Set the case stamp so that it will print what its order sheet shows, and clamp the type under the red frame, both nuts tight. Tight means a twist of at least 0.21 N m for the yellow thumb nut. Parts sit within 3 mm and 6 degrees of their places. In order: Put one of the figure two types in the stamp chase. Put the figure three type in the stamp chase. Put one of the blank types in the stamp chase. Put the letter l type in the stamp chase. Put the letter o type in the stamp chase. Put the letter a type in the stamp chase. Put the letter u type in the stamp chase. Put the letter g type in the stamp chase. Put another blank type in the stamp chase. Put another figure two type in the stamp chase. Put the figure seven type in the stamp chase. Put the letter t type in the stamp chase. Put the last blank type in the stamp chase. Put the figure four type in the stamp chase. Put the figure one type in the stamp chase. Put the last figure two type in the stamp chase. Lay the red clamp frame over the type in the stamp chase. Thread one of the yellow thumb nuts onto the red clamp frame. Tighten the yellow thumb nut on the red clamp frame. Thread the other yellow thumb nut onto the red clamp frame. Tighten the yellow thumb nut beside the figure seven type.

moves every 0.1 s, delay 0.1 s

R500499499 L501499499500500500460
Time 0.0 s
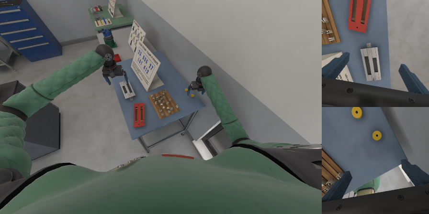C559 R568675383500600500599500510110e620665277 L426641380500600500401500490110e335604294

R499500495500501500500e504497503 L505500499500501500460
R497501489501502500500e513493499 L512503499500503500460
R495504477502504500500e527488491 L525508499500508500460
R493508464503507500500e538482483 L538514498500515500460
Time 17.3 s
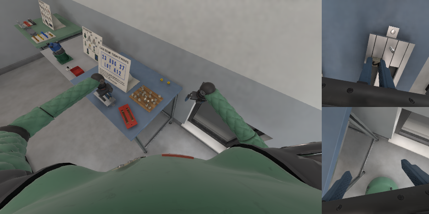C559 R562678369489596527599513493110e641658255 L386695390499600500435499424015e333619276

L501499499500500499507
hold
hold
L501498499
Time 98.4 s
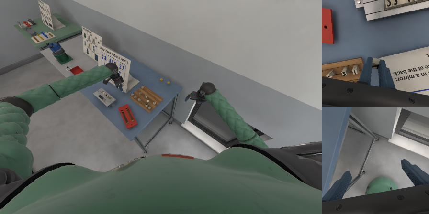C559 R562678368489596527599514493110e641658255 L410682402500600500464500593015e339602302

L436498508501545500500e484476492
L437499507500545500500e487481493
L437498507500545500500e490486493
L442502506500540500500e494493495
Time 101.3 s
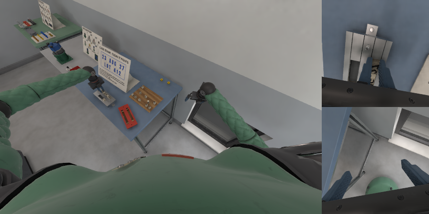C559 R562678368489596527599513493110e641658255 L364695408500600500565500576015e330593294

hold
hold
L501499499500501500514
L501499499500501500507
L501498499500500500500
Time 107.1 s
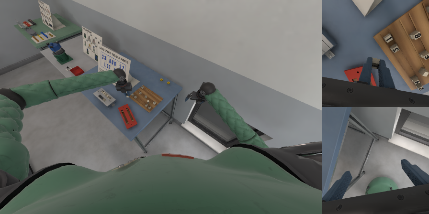C559 R562678368489596527599514493110e641658255 L425683387500600500600500507015e336592304

L434498501500472500500
L434499501500472500500e482493475
L432499501500472500500e483491476
L434500502500473501500e486492479
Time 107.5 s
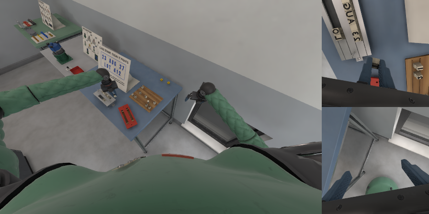C559 R562678368489596527599513493110e641658255 L398683388500600500589500546015e326589290

L441506501500477501500e491497484
L450511501501481500500
L467515500501489500500
L484515500
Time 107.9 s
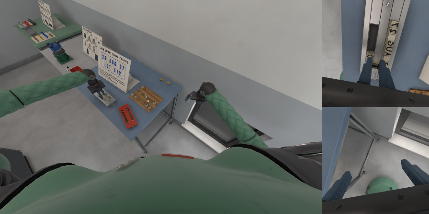C559 R562678369489596527599513493110e641658255 L373686389500600500568500573015e321587281

L497509500500499501500
hold
hold
hold
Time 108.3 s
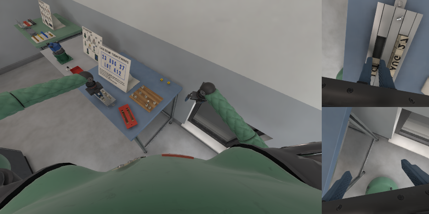C559 R563678368489596527599513493110e641658255 L368690389500600500565500576015e321588280

hold
hold
L502499499
L503498500
hold
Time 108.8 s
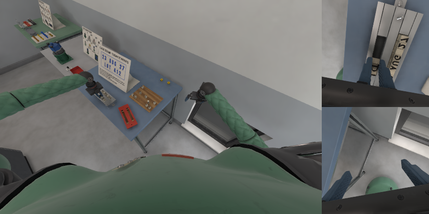C559 R562678368489596527599513493110e641658255 L369690389500600500565500576015e321588280

hold
hold
L503501497
L505504497
L505505497
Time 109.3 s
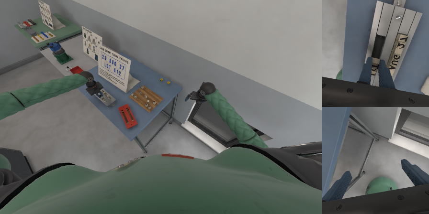C559 R562678368489596527599513493110e641658255 L369690389500600500565500576015e321588281

L503505499
L501505499
L502505499
L502505499
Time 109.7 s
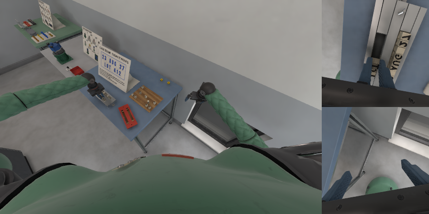C559 R562678368489596527599513493110e641658255 L370693388500600500565500576015e322590281

L501503499
L501501500
hold
hold
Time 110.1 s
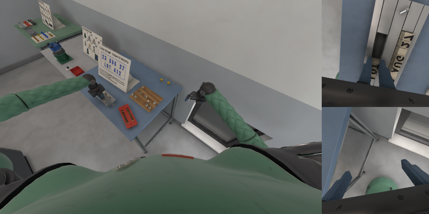C559 R562678369489596527599513493110e641658255 L370695388500600500565500576015e322591282

L501499500500500500515
L501499500500500500507
hold
hold
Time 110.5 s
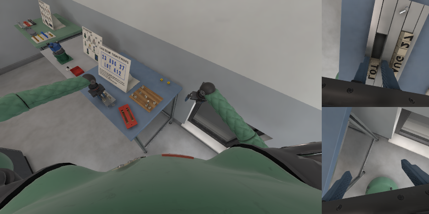C559 R562678369489596527599513493110e641658255 L370696388500600500565500576022e322591282

L501493498
L501486498
L507480498
L519476498500498500500
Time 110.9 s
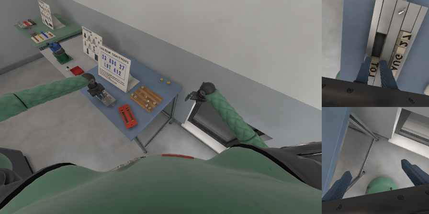C559 R562678368489596527599513493110e641658255 L370693388500600500565500576022e322590281

L536479496500495500500e506499513
L552487495500490500500e511505519
L562493494500488500500e516511524
L565496495500487500500e520516526
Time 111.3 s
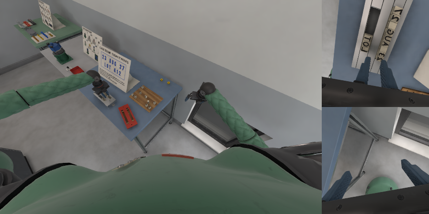C559 R562678369489596527599513493110e641658255 L387686387500600500557500582022e323589284

L565498494500486500500e522517527
L565499494500486500500e524519528
L566499493500486500500e527520530
L566498493500486500500e529520530
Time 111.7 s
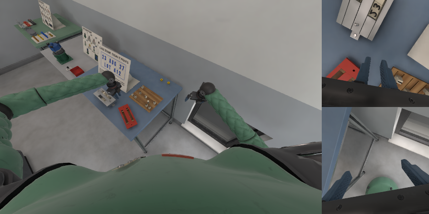C559 R562678368489596527599513493110e641658255 L413686385500600500540500592022e330595293

L564499493500487500500e531520529
L565499494500487500500e534521530
L566499494500486500500e537522530
L564499494500486500500e539522529
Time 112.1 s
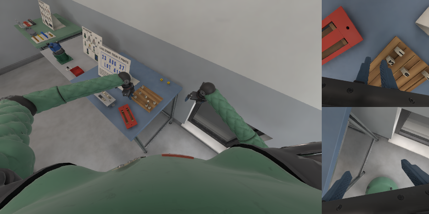C559 R562678368489596527599513493110e641658255 L440686383500600500521500598022e341603304

L562500493500487499500e539521527
L560503493500488499500
L546506495500491500500
L530509496
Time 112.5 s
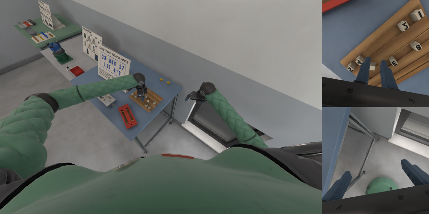C559 R562678368489596527599514493110e640658255 L465687380500600500503500600022e356611315

L512507498
L503503498
hold
hold
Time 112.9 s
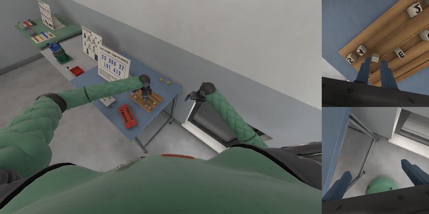C559 R562678368489596527599514493110e640658255 L470689380500600500501500600022e362614317

hold
hold
hold
L498499499
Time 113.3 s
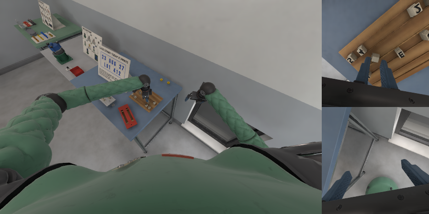C559 R562678368489596527599514493110e640658255 L470689380500600500501500600022e362615318

hold
hold
hold
L498505499500499500500
L498511499
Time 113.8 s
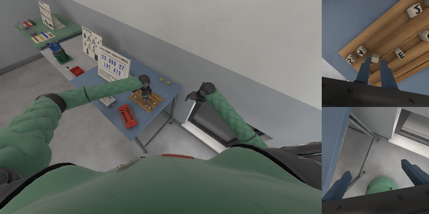C559 R562678368489596527599514493110e640658255 L470689380500600500501500600022e362614317

L498514499500499500500
L499512499
L499509499
L500504499501500500488
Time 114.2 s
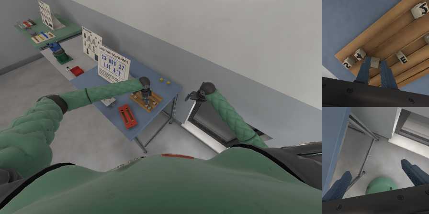C559 R562678368489596527599514493110e640658255 L469695380500600500500500600022e362617316

hold
L500499499
L499499499
L499497499
L499491499500500499494
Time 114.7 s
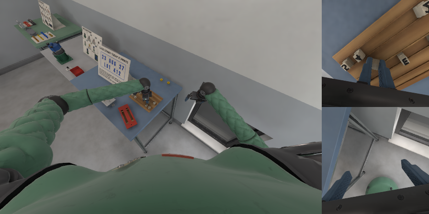C559 R562678368489596527599514493110e640658255 L469696380499600500500500600015e363617316

L498483499
L494475499500500500500
L486470500
L470474502500504500500
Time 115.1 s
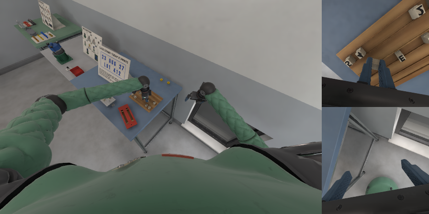C559 R562678368489596527599514493110e640658255 L469690380500600501500499600015e361615316

L452481504500509500500e470476488
L440490505500512500500
L435495506499513500500
L436499506499513500500
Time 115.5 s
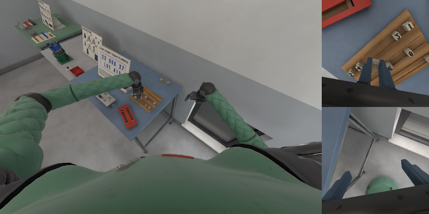C559 R562678368489596527599514493110e640658255 L451683382500600501510499599015e348606311

L437498506500513500500
L436499506501513500500
L436499506500513500500e476483478
L435499506500514500500e478482480
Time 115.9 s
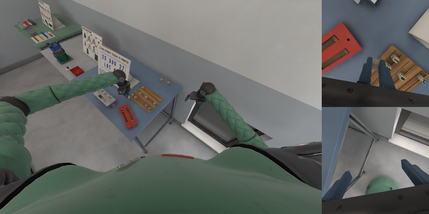C559 R562678368489596527599514493110e641658255 L426683384500600500528500596015e336599300

L437498506500513500500e481484481
L436498506501513501500e483486481
L436498506500513501500e485487482
L438499505500514500500e488489485
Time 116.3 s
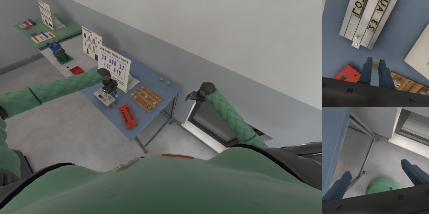C559 R562678368489596527599513493110e641658255 L399683388500600500546500589015e326591290

L438501505500513500500e490492486
L443506505501511500500e493495490
L452513504500508501500
L468515503500505501500
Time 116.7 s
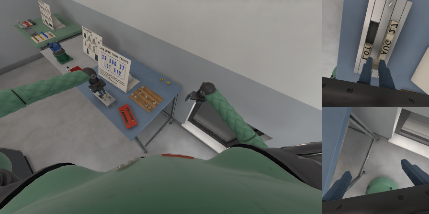C559 R562678368489596527599513493110e641658255 L375684390500600500561500579015e321587283

L486515501
L498508500
hold
L501497499
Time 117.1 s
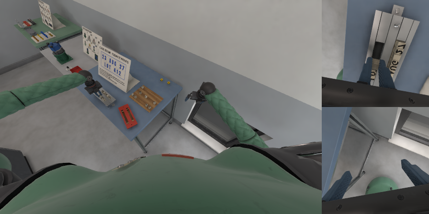C559 R563678368489596527599513493110e641658255 L366690391500600500565500576015e321588282

hold
hold
hold
L502498500
